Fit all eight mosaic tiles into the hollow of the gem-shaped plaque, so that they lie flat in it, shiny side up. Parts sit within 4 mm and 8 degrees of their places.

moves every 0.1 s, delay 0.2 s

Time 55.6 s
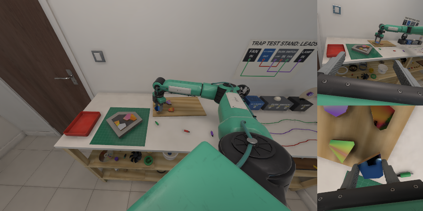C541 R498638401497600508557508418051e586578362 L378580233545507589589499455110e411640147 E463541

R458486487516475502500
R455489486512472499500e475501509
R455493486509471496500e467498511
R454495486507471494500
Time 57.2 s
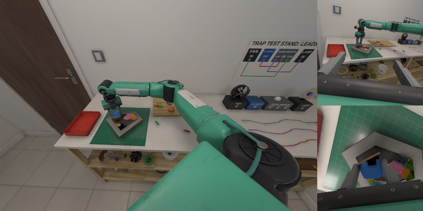C541 R425636379500600501584500554051e518577365 L378580233545507589589499455110e412640147 E463541

hold
hold
hold
R501500500
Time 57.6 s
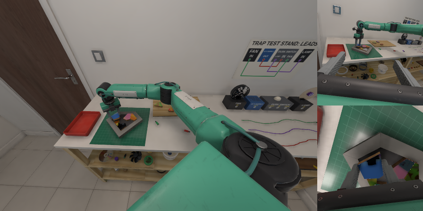C541 R423639378500600500582500557051e516578364 L378579233545507589589499455110e411640147 E463541

R501501500
R502503500500499500500
R502504500
R501504500
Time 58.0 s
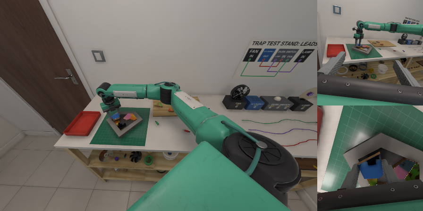C541 R423639378500600500582500557051e516578364 L378579233545507589589499455110e411640147 E463541

R501504500
R501504499
R502504499
R502504500
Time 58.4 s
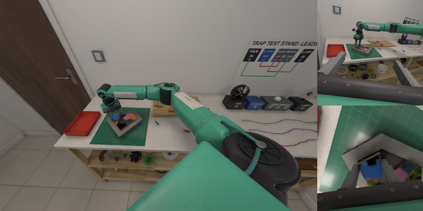C541 R423641379500600500582500557051e515579364 L378579233545507589589499455110e411640147 E463541

R501504500
R499503499
R498501498
R499501498
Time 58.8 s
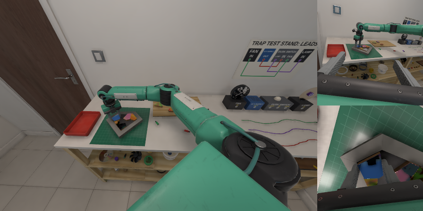C541 R423643379500600500582500557051e515580363 L378579233545507589589499455110e411640147 E463541

R500501499
hold
hold
R501500500500500501514
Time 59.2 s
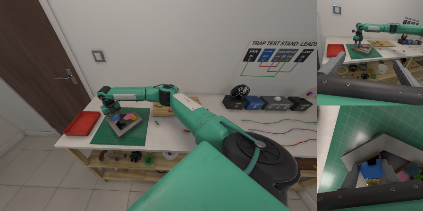C541 R423644378501600500582499557051e514581363 L378579233545507589589499455110e411640147 E463541

R501500500500500501507
R501499500500500500500
hold
hold
